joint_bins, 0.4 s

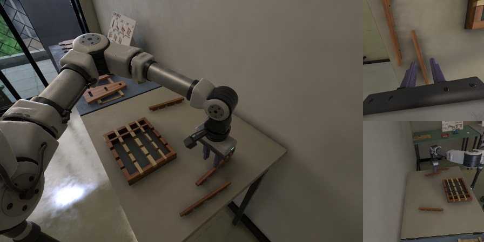R joints -48 102 96 117 83 79 109, 670 -76 72, 0 1 -100, -6 100 1, 31. Torso joints 608. Base. Camera 391 -282 542, 46 59 -67, 78 -62 -1

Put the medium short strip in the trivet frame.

133 123 136 125 135 124 124 72 128 128 128 128
